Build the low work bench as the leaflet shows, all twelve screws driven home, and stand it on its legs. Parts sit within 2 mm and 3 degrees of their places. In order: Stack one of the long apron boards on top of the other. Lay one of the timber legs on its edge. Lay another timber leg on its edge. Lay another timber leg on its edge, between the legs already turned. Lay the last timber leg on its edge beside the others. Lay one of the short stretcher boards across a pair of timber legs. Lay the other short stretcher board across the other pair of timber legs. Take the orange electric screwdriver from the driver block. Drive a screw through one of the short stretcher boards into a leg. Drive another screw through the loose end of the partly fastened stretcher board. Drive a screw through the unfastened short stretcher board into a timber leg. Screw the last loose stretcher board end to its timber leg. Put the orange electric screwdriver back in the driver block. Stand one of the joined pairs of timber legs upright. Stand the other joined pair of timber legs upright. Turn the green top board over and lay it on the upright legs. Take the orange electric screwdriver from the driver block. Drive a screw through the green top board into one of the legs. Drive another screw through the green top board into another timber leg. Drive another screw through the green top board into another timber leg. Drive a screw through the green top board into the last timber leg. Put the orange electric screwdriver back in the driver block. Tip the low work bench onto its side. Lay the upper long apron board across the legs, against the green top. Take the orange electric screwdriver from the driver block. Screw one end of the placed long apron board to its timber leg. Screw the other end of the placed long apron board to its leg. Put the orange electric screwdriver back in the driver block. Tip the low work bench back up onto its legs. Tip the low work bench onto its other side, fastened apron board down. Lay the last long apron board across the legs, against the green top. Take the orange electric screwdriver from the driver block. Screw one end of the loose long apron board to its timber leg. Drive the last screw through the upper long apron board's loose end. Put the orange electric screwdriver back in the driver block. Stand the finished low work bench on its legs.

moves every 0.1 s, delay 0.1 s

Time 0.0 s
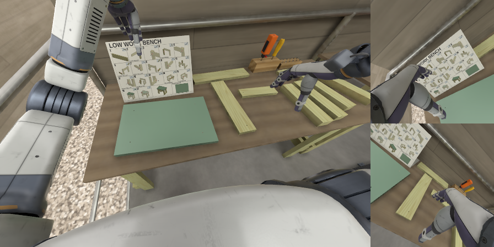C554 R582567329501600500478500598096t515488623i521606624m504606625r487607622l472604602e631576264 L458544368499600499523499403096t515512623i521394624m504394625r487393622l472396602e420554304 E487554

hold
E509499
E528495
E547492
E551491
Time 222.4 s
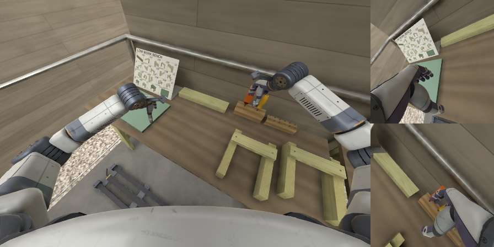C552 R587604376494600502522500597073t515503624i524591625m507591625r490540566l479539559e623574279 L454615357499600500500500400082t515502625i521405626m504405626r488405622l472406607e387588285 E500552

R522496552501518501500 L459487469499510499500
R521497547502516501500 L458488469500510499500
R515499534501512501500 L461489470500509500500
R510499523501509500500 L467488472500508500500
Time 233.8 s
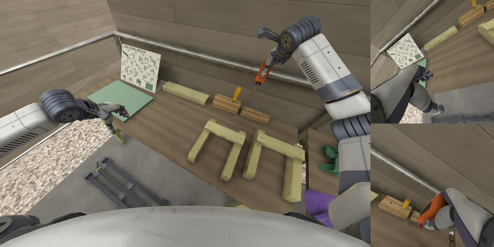C552 R592577390495599511553493585037t514516627i521569628m502568626r490543556l479542551e615565293 L426606334499600499476499403082t515502625i521405626m504405626r488405622l472406607e361564251 E500552

R518536526500493500500
R520537528501493500500
R520538529501493500500
R518538528501493500500
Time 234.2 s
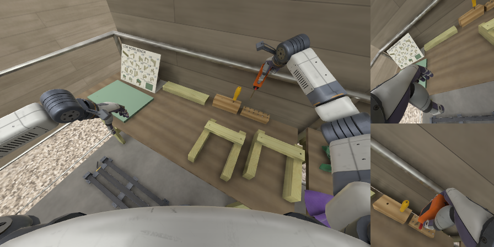C552 R599591400494599510545494589037t514516627i522569628m502568626r490543556l479542551e611569295 L426606334499600499476499403082t515502625i521405626m504405626r488405622l472406607e361564251 E500552

R515535526501494500500
R512530519501496500500
R509523512501497499500
R509515509
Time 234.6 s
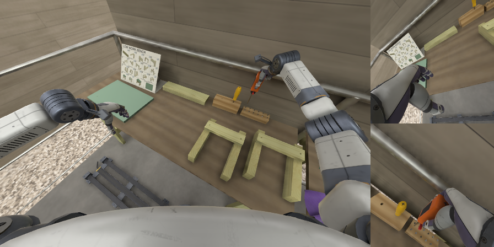C552 R605606410493599510538494592037t514515627i522567628m502566626r490543556l479542551e605572300 L426606334499600499476499403082t515502625i521405626m504405626r488405622l472406607e361564252 E500552

R506511508i499491499
R505506506499500501500
Ri499490499
hold
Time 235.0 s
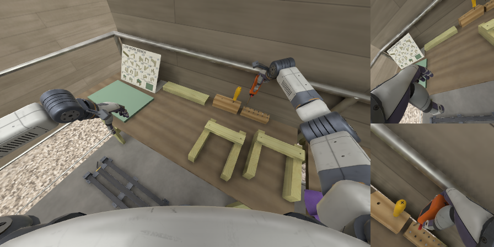C552 R606612412495599512536491593037t514515627i521567629m502566626r490543556l479542551e604574301 L426605334499600499476499403082t515502625i521405626m504405626r488405622l472406607e361564252 E500552

hold
hold
R507496505499500502500
R510495507
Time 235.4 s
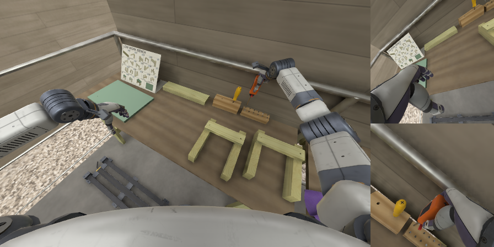C552 R606612412495599512536491593037t514515627i521567629m502566626r490543556l479542551e604574301 L426605334499600499476499403082t515502625i521405626m504405626r488405622l472406607e361564252 E500552

R511497508499500502500
R511498508
hold
R511498507
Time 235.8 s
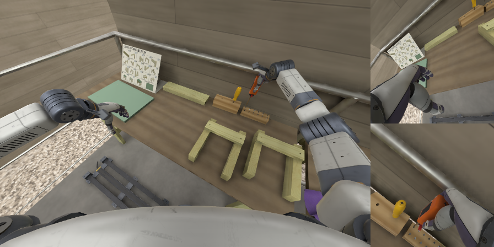C551 R607612413495599514536488593037t514514627i521567629m503565626r490543556l479542551e604574302 L426605335499600500476500403082t515502625i521405626m504405626r488405622l472406607e362564253 E500552

hold
hold
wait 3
R512501507
R513505508
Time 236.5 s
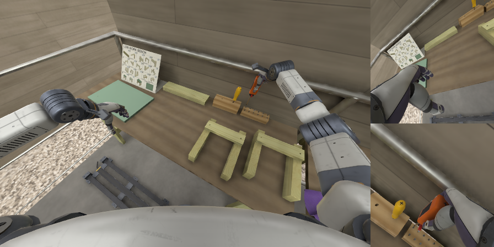C551 R607612413496599515536487592037t514514627i521567629m503565626r490543556l479542551e605575301 L426605335499600500476500403082t515502625i521405626m504405626r488405622l472406607e362564253 E500552

R513508508
R512509507
R511508506
R509506505
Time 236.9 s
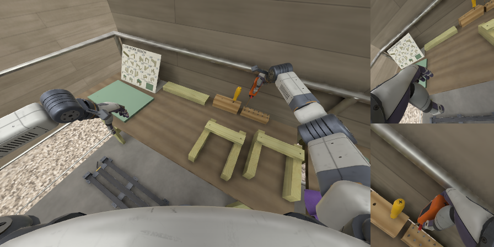C551 R608616414496599516536487592037t514514627i521567629m502565626r490543556l479542551e604576301 L426605334499600500476499403082t515502625i521405626m504405626r488405622l472406607e361564252 E500552

R507504503
R506503502
hold
R504498502
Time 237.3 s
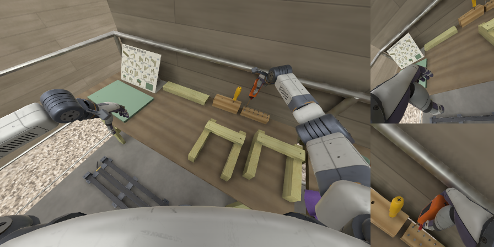C552 R609618413495599514536489592037t514514627i521567629m502566625r490543556l479542551e602576301 L426606334499600499476499403082t515502625i521405626m504405626r488405622l472406607e361564252 E500552

hold
hold
hold
hold
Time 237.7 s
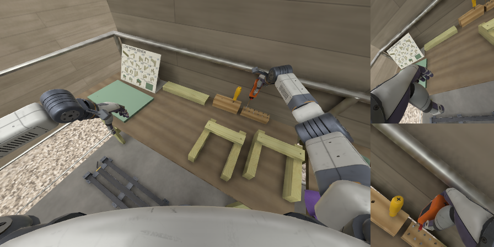C552 R609619413494599513536490593037t514514627i521567629m502566625r490543556l479542551e602576301 L426606334499600499476499403082t515502625i521405626m504405626r488405622l472406607e361564252 E500552

hold
hold
hold
R503493501
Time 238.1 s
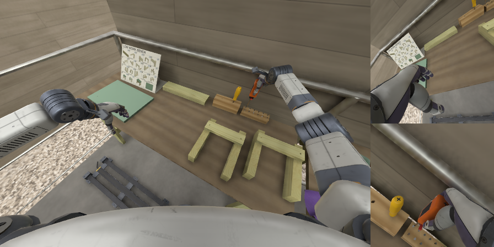C552 R609619413494599513536490593037t514514627i521567629m502566625r490543556l479542551e602576301 L426606334499600499476499403082t515502625i521405626m504405626r488405622l472406607e361564252 E500552

R503490501
R503488502
R503486502
R503484503
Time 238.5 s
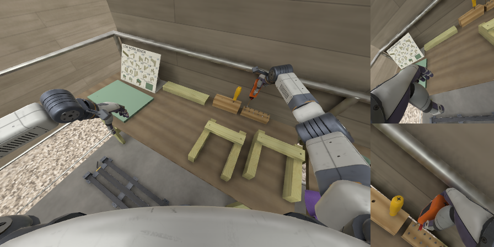C552 R609619413494599512536491593037t513514627i521567629m502566625r490543556l479542551e602575301 L426606334499600499476499403082t515502625i521405626m504405626r488405622l472406607e361564251 E500552

R504482503
R503478503
R503474504
R504469504
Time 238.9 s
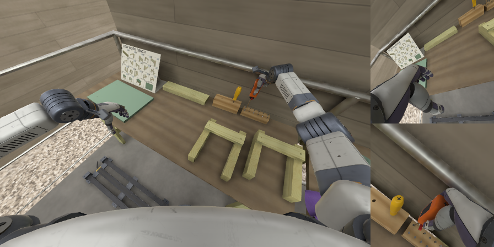C552 R609618412494599511536492593037t513514627i521567629m502566625r490543556l479542551e602575300 L426606334499600499476499403082t515502625i521405626m504405626r488405622l472406607e361564251 E500552

R504464505e501480506
R505460506
R506458507
R507454509
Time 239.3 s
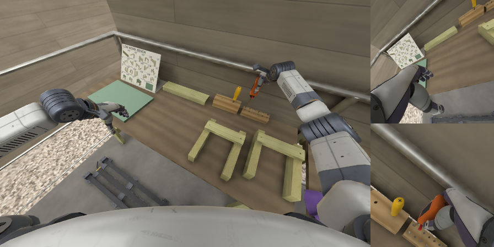C552 R608614412494599512537491593037t514514627i521567629m502565625r490543556l479542551e604574301 L426605334499600499476499403082t515502625i521405626m504405626r488405622l472406607e361564252 E500552

R508447511
R501502502500500500500
R502508502500500500500
Ri499493499
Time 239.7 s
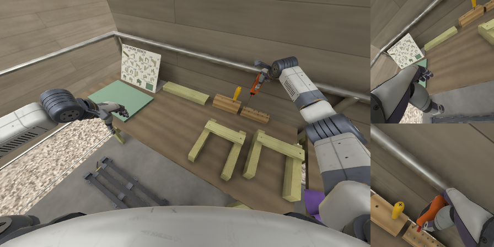C551 R607611411495599516538487592037t514512627i521565629m502564625r490543556l479542551e607573300 L426605335499600500476500403082t515502625i521405626m504405626r488405622l472406607e362564253 E500552

Rt500522498i499490498m502486492
Rt500523498i500491499
hold
R499495499
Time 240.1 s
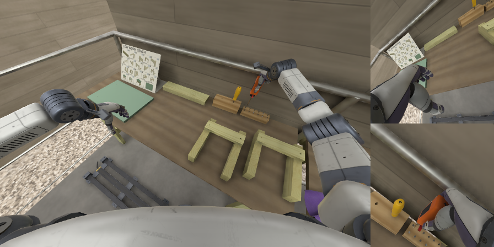C552 R607612411494599513538491592038t514513627i520567629m503564625r490543556l479542551e605574299 L426606334499600499476499403082t515502625i521405626m504405626r488405622l472406607e361564252 E500552

R497494495
R493491488500500500500 L500499500
R489488479500502499500
R485485475501503499500
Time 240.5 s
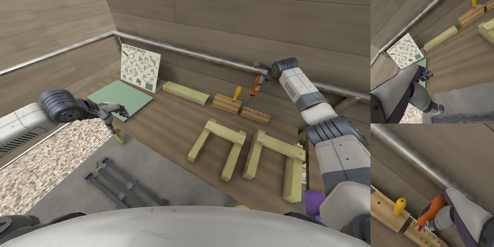C552 R605610408494599513538490592038t514513627i521567629m503564625r490543556l479542551e607574297 L426605334499600499476499403082t515502625i521405626m504405626r488405622l472406607e361564251 E500552

R483484474500505500500e517499484
R483484475500506500500
R484484477499506500500
R487486481499505500500
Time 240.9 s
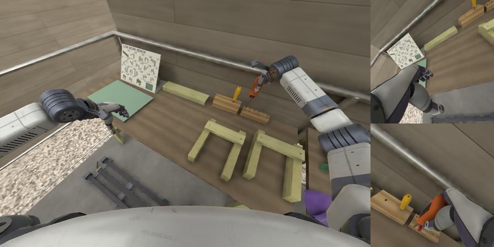C552 R599604398496599514544489589038t514513627i521567629m503564625r490543556l479542551e614575290 L426605334499600499476499403082t515502625i521405626m504405626r488405622l472406607e361564251 E500552

R490489487
R495494492500502500500
R498497497
hold
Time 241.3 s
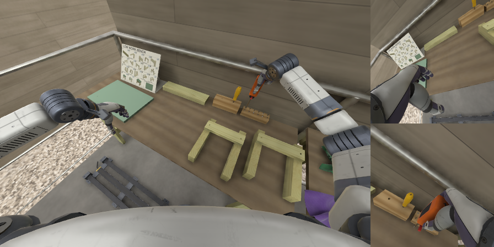C552 R596601394497599514548489587038t514513627i521567629m503564625r490543556l479542551e616575288 L426605334499600499476499403082t515502625i521405626m504405626r488405622l472406607e361564251 E500552

hold
hold
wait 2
R499498500
R498498500
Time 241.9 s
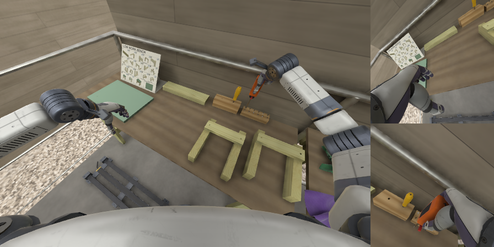C552 R596601394497599514548489587038t514513627i521567629m503564625r490543556l479542551e616575288 L426605334499600499476499403082t515502625i521405626m504405626r488405622l472406607e361564251 E500552

hold
hold
hold
B501502502
B506510514
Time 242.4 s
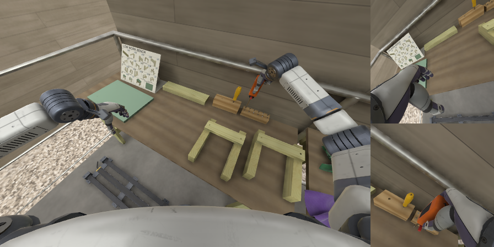C552 R595601394497599514548489587038t514513627i521567629m503564625r490543556l479542551e616575289 L426605334499600499476499403082t515502625i521405626m504405626r488405622l472406607e361564251 E500552

B513522532
B519531545
B521532546
B517524535
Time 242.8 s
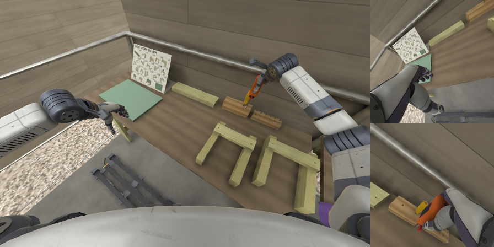C552 R595601394496599514548490587038t514513627i521567629m503564625r490543556l479542551e610575293 L425605334498600500476499403082t515502625i521405626m504405626r488405622l472406607e356564251 E500552

B508510516
hold
hold
hold
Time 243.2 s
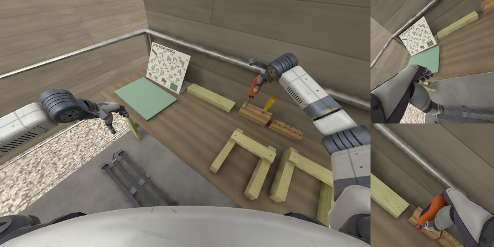C552 R596601393497599513548490587038t514512627i521567629m503564625r490543556l479542551e618575287 L427606334500600499475499403082t515502625i521405626m504405626r488405622l472406607e363564250 E500552

hold
hold
hold
hold
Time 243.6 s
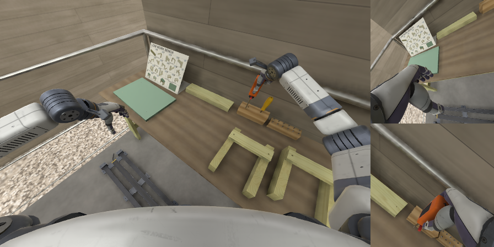C552 R596601394497599514548489587038t514512627i521567629m503564625r490543556l479542551e616575288 L426606334499600499476499403082t515502625i521405626m504405626r488405622l472406607e362564251 E500552

hold
hold
hold
R503501503500503500500
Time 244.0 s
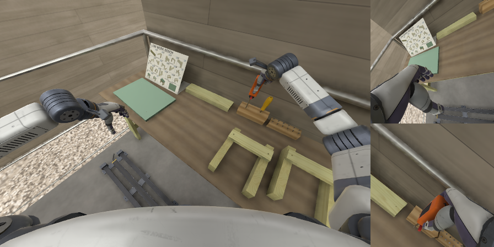C552 R595601394496599514548489587038t514512627i521567629m503564625r490543556l479542551e615575289 L426605334499600499476499403082t515502625i521405626m504405626r488405622l472406607e360564252 E500552

R510503507501506500500
R517505512501509499500
R520506517501510499500
R519505519500508499500
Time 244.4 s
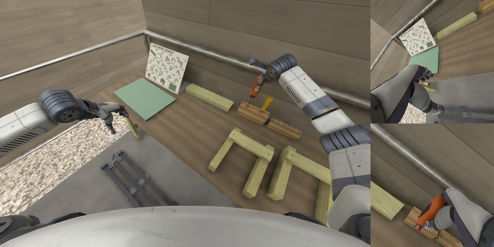C552 R599602397498599515554489583038t514512627i521567629m503564625r490543556l479542551e614575290 L426605334499600499476499403082t515502625i521405626m504405626r488405622l472406607e361564252 E500552

R519504519500505500500
R515502518
R513502516
R509501512
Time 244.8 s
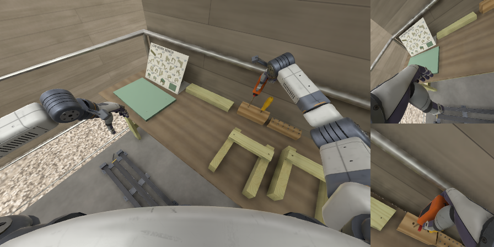C552 R606604403499599515560489579038t514512627i521567629m503564625r490543556l479542551e609574295 L426605334499600499476499403082t515502625i521405626m504405626r488405622l472406607e361564251 E500552

R506501508
R503500504
hold
hold
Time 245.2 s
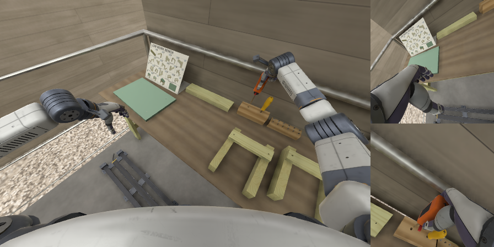C552 R610605408499599515560489579038t514512627i521567629m503564625r490543556l479542551e606573298 L426605334499600499476499403082t515502625i521405626m504405626r488405622l472406607e361564251 E500552

R500498499
hold
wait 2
R498503499
R497508498
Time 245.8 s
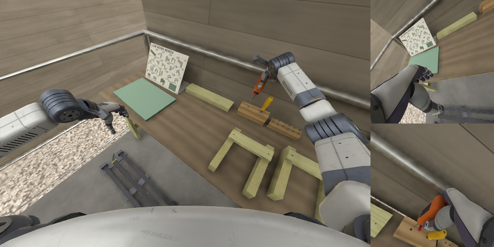C552 R610605408499599515560488579038t514512627i521567629m503564625r490543556l479542551e606573298 L426605334499600499476499403082t515502625i521405626m504405626r488405622l472406607e361564251 E500552

R498510497
R499510497
R500509498
R499508499
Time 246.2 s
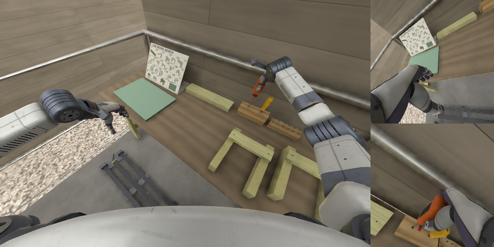C552 R609610407499599515560488579038t514512627i521567629m503564625r490543556l479542551e606575297 L426605334499600499476499403082t515502625i521405626m504405626r488405622l472406607e361564251 E500552

R499506500
R499505499
hold
R500500499
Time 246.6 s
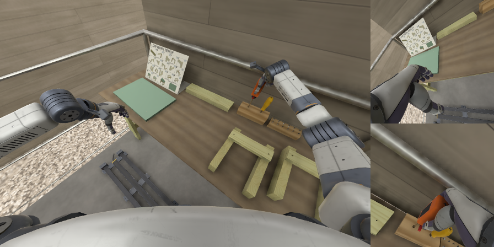C552 R609613407499599515560488579038t514512627i521567629m503564625r490543556l479542551e606576297 L426605334499600499476499403082t515502625i521405626m504405626r488405622l472406607e361564251 E500552

hold
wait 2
R500505500
R500511501
R501518500
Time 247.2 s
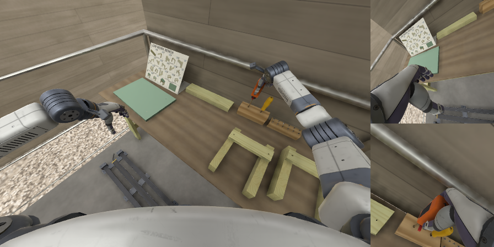C552 R609615407499599515560488579038t514512627i521567629m503564625r490543556l479542551e606577297 L426605334499600499476499403082t515502625i521405626m504405626r488405622l472406607e361564251 E500552

R501520500
R501521499
R501519499
R500513499
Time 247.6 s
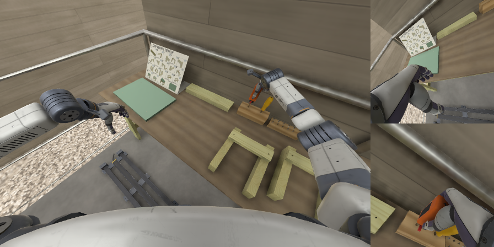C552 R609623407499599515560488579038t514512627i521567629m503564625r490543556l479542551e604580297 L426605334499600499476499403082t515502625i521405626m504405626r488405622l472406607e361564251 E500552

R499507499
R499502500e501498500
R500500500
hold
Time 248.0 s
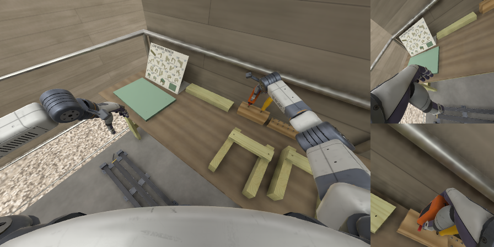C552 R609626407499599515560488579038t514512627i521567629m503564625r490543556l479542551e604581296 L426605334499600499476499403082t515502625i521405626m504405626r488405622l472406607e361564251 E500552

hold
R500499499t500518499i500493499m501489495
Rt500506500i500498500m500496499
Rt500499500i499501500m500501500
Rt500497501i499503500m500503500
Rt500496500i498505499m500505499
Rt500487498i499514496m500525500r500500503l500498502
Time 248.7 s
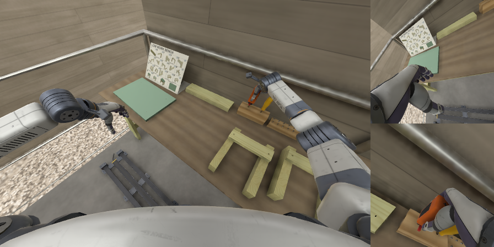C552 R609626407499599515560488579044t514509627i520569629m503566625r490543556l479542551e604581296 L426605334499600499476499403082t515502625i521405626m504405626r488405622l472406607e361564251 E500552

Rt501483496i500523494m502523500r500499504l501498505
Rt501492498i503526495m503510500r500498509l500498508
Rt501524502i503509502m503491499r500498505l500499504
Rt500504500i504505501m502503500r500499505l500500504
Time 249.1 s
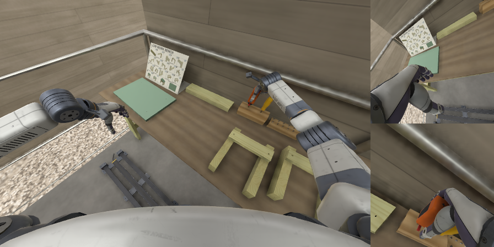C552 R609626408499599515560488579078t515494625i519587625m504588625r490542560l479540555e604580297 L426605334499600499476499403082t515502625i521405626m504405626r488405622l472406607e361564252 E500552

Rt500499498i502497499
Ri501496498
Rt500500499i500497498
Rt501518501i500498501m499492500r500500499l500500499
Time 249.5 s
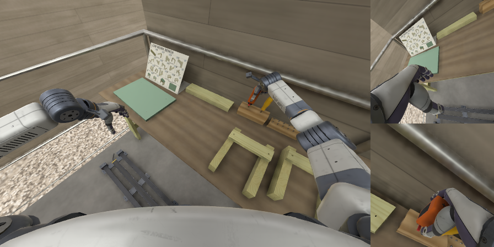C552 R609626407499599515560488579075t515501625i523593627m507590625r490540566l479539560e604580297 L426605334499600499476499403082t515502625i521405626m504405626r488405622l472406607e361564251 E500552

Rt502538496i499488502m499482498r500500497l500500497
Rt500498499i500499499m500502500r499500500l500499500
Rt499485499r500500501l500500501
Rt499481499i501506498r500500502
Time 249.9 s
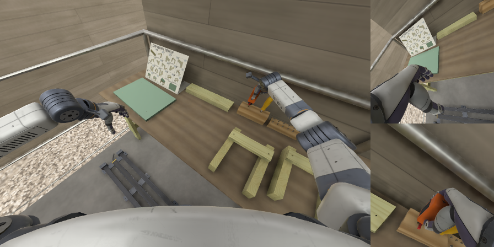C552 R609626407499599515560488579048t516519625i523586627m506579624r490540564l479539558e604580297 L426605334499600499476499403082t515502625i521405626m504405626r488405622l472406607e361564252 E500552

Rt500492500
R499498499500501500500t500499500
R498495498499502501500
R497491496497502502500t500502500i500499500
